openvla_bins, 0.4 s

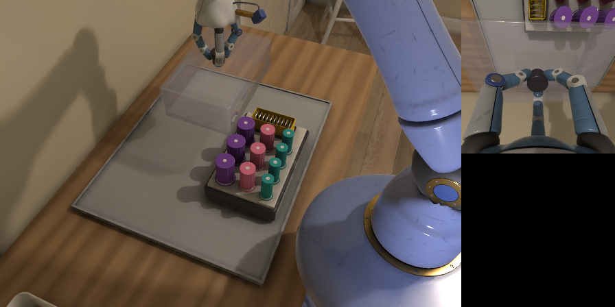R -28 -215 875, 0 65 76, -79 47 -40, 21, tips 0 -20 145, 15 10 146, -15 9 146. Base. Camera 780, -1 -64 -77

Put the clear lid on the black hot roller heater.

169 167 80 124 127 128 11 128 128 128 129 128 128 128 128 128 128 128 128
